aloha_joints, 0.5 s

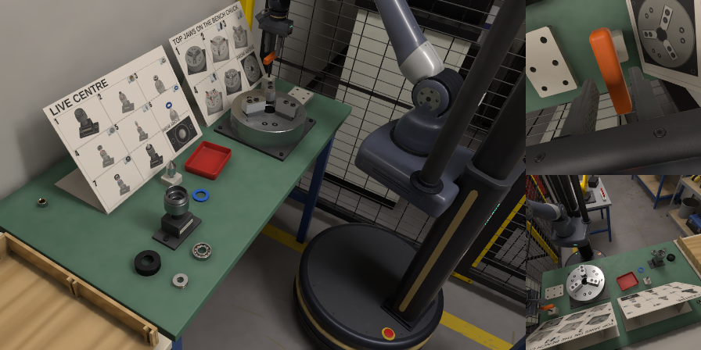R joints -3 57 50 0 73 -104, 661 32 157, 0 1 -100, 96 29 0, 33. Torso joints 529. Base. Camera -291 1123 863, 47 -57 -67, -70 -71 11
[-0.051, 0.991, 0.877, 0.006, 1.271, -1.811, 0.30, 0.529, 0.000, 0.000, 0.000]

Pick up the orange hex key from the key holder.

[-0.052, 1.067, 0.922, 0.001, 1.146, -1.809, 0.30, 0.529, 0.000, 0.000, 0.000]
